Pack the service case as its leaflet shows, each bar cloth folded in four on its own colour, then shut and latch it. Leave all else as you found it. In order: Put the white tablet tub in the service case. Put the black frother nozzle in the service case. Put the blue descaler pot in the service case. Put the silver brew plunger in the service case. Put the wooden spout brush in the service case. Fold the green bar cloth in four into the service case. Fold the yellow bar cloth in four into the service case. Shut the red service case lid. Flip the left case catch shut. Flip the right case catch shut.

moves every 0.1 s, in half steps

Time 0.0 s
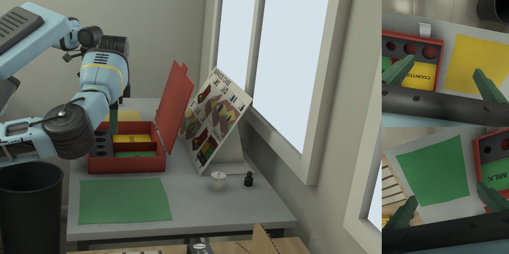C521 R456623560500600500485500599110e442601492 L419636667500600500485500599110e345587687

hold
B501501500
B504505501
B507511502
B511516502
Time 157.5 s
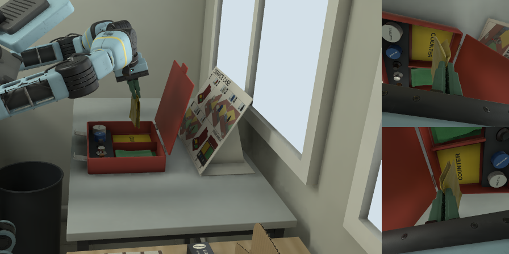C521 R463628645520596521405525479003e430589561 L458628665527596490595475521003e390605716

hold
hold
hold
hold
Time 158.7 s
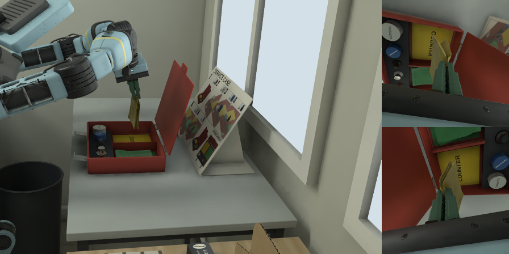C521 R464628645520596521405524479003e430589561 L459628664527596490595476521003e390605716

hold
hold
hold
hold
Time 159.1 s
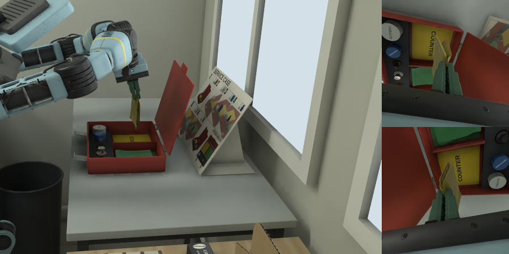C521 R464628644520596521405524479003e430589561 L459628664527596490595476521003e390605716

hold
hold
hold
hold
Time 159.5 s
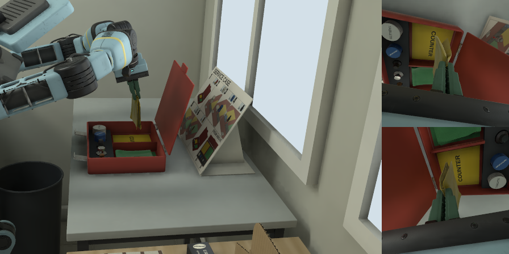C521 R464628644520596521405524479003e430589561 L459628664527596490595476521003e390605716

hold
hold
hold
hold
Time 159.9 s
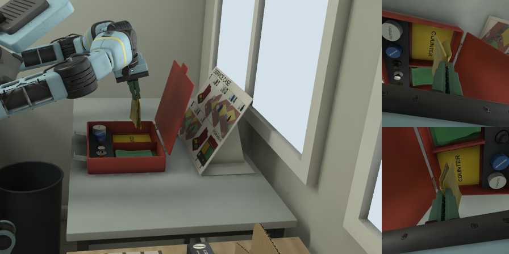C521 R464628644520596521405524479003e430589561 L459628664527596490595476521003e390605716

hold
hold
hold
hold
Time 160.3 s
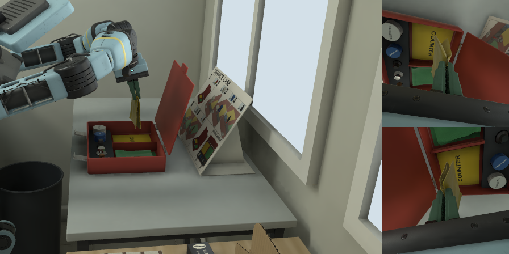C521 R464628644520596521405524479003e430589561 L459628664527596490595476521003e390605716

hold
hold
hold
hold
R501504498501500498500e501510498 L501504498500500497500e503510500
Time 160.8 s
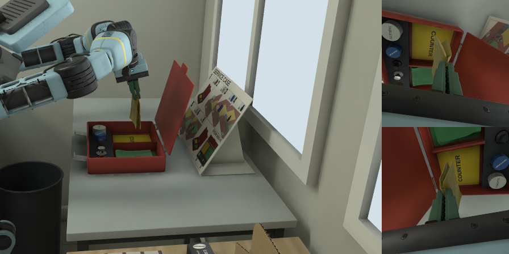C521 R464628644520596521405524479003e430589561 L459628664527596490595476521003e390605716

R504510498501500496500 L504508498501500496500
R505514497501502493500 L507514498502502494500
R508514497502502491500 L510516495502502491500
R512524495504500490500 L510526495502500489500
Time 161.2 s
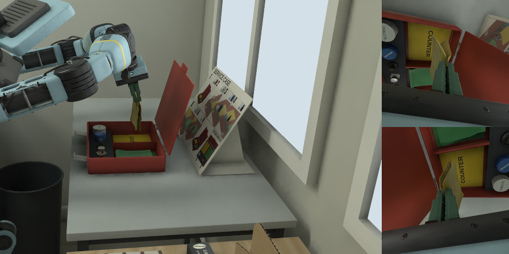C521 R465631644525595521406529480003e431591559 L460631664531595491594471520003e390608716

R517524496503500487500 L514524496503500487500
R514522499503502487500 L517524499503502487500
R514520502503502487500 L516522500503502487500
R517520502502500486500 L516520503502500486500
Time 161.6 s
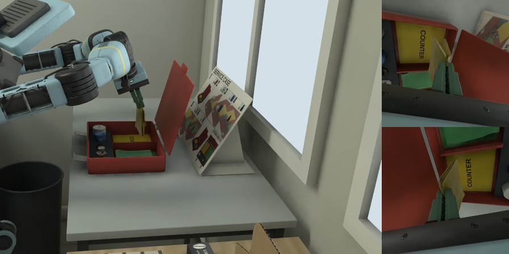C521 R468636644533591523409538481003e432593556 L464636663540591493590462519003e390611718

R519520503503500484500 L519520506503500484500
R520520504503500484500 L520520504503500484500
R520520504503500484500 L521518503503500484500
R520520504505500485500 L523520504503500484500
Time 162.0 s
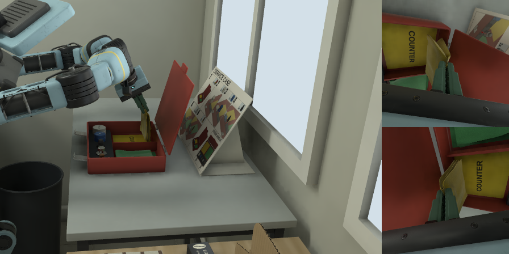C521 R472640644544586525415549482003e432595555 L468640664550586495585451518003e389615720

R517520504505500485500 L520520504503500484500
R516518503503500487500 L515518505503500487500
R511516502502500489500 L510516504504500490500
R509510502502500491500 L507514501501500493500
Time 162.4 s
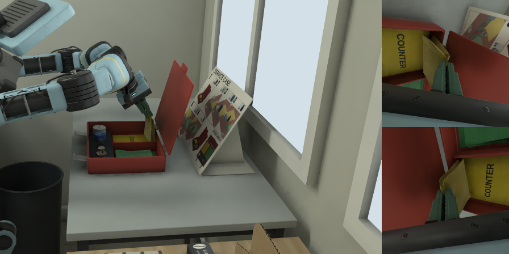C521 R475644645551582527419556483003e433597554 L471644665558581497581443517003e388618721

R504508501 L506508500501500496500
L503504500
hold
hold
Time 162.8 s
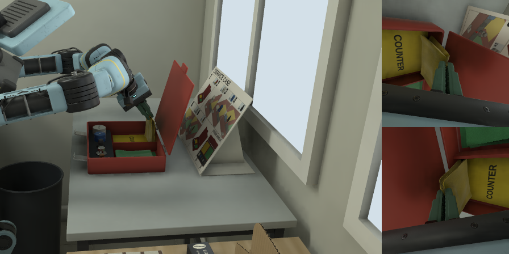C521 R476646645553580528421558483003e433598554 L472646665560580497579441517003e388619721

hold
hold
hold
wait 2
R502500501
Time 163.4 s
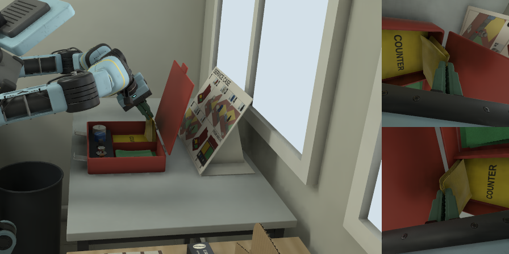C521 R476645645553580528421558483003e433598554 L472645665560580497579441517003e388619721

R503502505 L502500504
R503504508501500498500 L503502508
R502506510 L502506510
R500508506 L498508506500500497500
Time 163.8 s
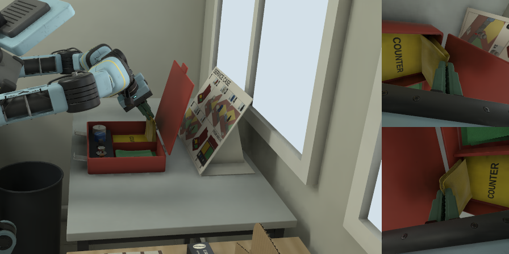C521 R477646647553580528421559483003e433598555 L472646667560580497579441517003e387619722

R492510501500500497500 L489510501
R480510496 L481512497500500497500
R476510495 L477512496e490500512
R478510494501500498500e507522492 L477512496501500498500
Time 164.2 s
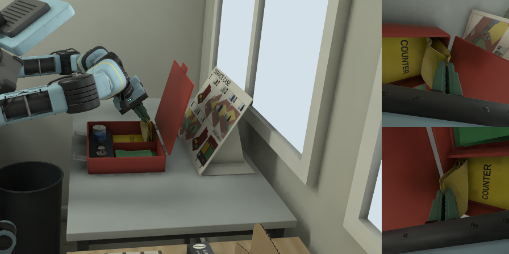C521 R473649646554579528422560483003e433599555 L468649666562579497578440517003e385621724

R480512496e512548489 L478510494
R478514494e512554492 L478512494
R480512496e508548494 L478510494e495506506
R481514494e507548495 L478512494
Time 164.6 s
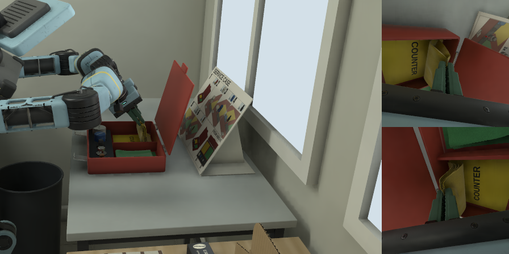C521 R468651645555579529422560483003e436609552 L464651665562579497578439517003e384622726

R481510494499500502500e504536495 L483510496499500502500
R480516493e503530497 L481516497499500504500
R481514497499502504500e501526498 L480516496499502504500
R481520497499502507500e500526503 L478520494499502507500
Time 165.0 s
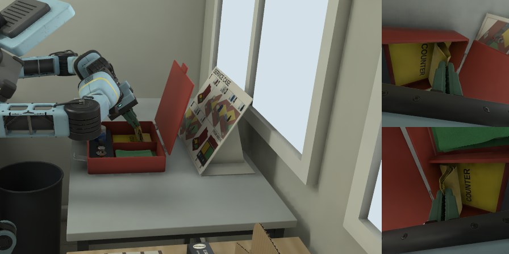C521 R465654644553580528420558483003e436616552 L460654664560580497579441517003e383623727

R481518497499500504500e500524500 L480518496499500507500
R483518496499500504500e500524500 L481518497499500504500
R483520496498500506500e500524500 L481520497498500506500
R483518496499500507500e500520497 L484518497499500507500
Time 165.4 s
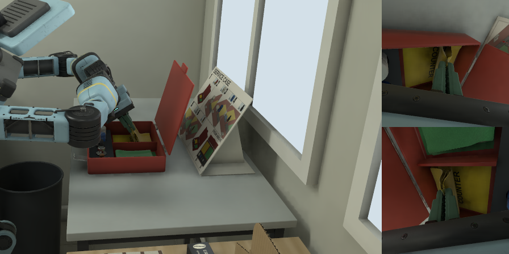C521 R460659643549583527418554483003e436621552 L455658663555583495582446518003e381624728

R483522496498500509500 L484520497499500510500
R485522495496500510500 L484522497499500510500
R484522497498500511500 L484522497498500509500
R484520497499500510500 L485522495496500510500
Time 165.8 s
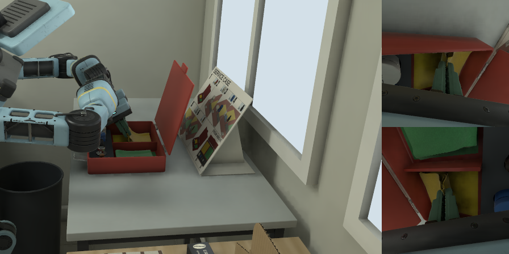C521 R457663642542587525414547482003e436624552 L452663662549587494586452518003e381626728

R484520497498500511500 L485520495498500511500
R484522497498500511500 L485520495498500511500
R484522497497500513500 L484522497497500513500
R484522497497500513500 L483522498495500515500
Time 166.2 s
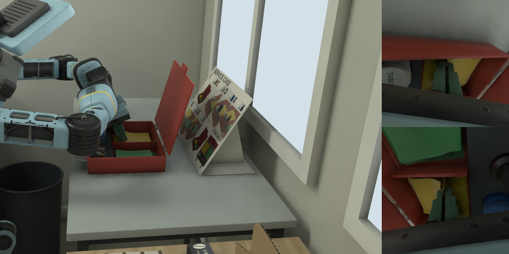C521 R453668642534591524410539481003e436627552 L448668662541591492590461520003e382627728

R486518498497500513500 L484518497497500513500
R486516498498500511500 L487514497498500511500
R489512498498500509500 L491510498499500510500
R493508499498500506500 L494508498
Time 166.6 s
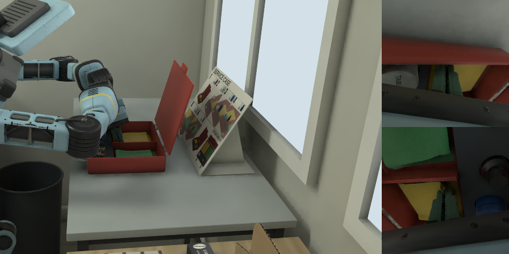C521 R450671641527594522407532480003e436629552 L446671661534594491593468520003e382629727

L496506499
L497502500499502502500
hold
hold
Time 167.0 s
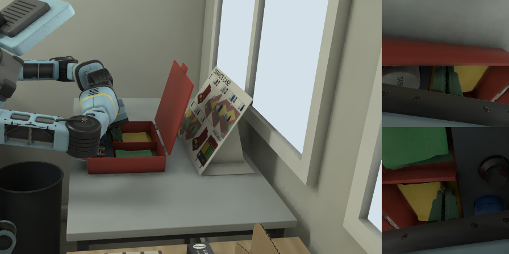C521 R450671641527594522407531480003e436629553 L446671661533594490593469520003e382629727

R498500499500500500514 L500500500500498500515
R500498497502500501511 L500498500500498500511
L500498500
R500498500 L502496501
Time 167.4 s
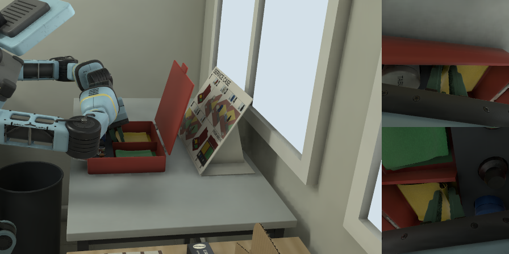C521 R450671641526594522407531480014e436629552 L446671661534594491593469520014e382629727

hold
R500498500 L500498500
R498494499 L497496500
R496490499 L496490499500500500503
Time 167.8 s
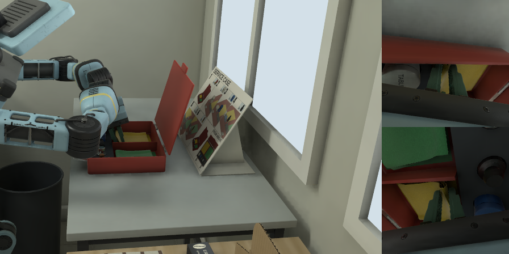C521 R450670641526594522407531480014e436629552 L445670661534594491593469520014e382629727

R494484498500500500505 L494486500
R493480496 L492482501500500500505
R493476496 L490476502
R491476495499500502500 L490472502500500503500
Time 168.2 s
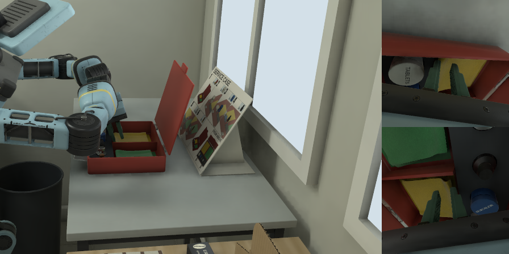C521 R448665640526594522407531480019e436627552 L444665661533594491593469521019e381627728

R491474495497500503500 L493472502
R492472493499500504504 L493474502499500504505
R494472495 L493472502499500504500
R495474493499500504500 L493470502499500504500
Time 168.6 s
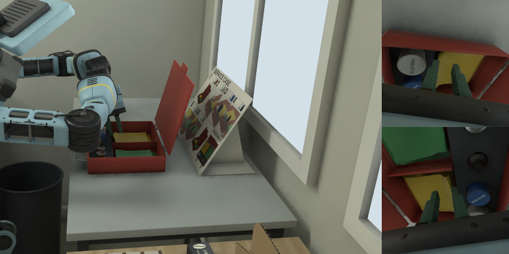C521 R447660639524595522406528480023e436624551 L442659662531595490594472521024e381624728

R495472493 L493472505499502504500
R497472495499500504500 L495474506
R498484496 L496484505500500503500
R498496499500500500506 L499494502502500501505
